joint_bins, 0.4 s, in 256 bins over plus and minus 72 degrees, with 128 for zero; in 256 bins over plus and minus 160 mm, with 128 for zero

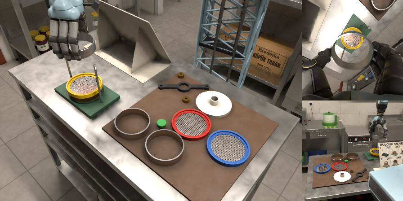R joints 11 48 -10 78 8 54 -47, 822 -242 248, 0 -1 -100, 91 41 0, 117, tips 0 -72 176, 30 62 178, 0 68 178, -30 61 178. Torso joints 669. Base. Camera 1326 393 718, -60 -40 -69, -55 84 -1

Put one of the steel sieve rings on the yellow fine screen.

130 138 130 128 129 118 127 171 128 128 128 128 128 128 128 128 128 128 128 128 128 128 128 128
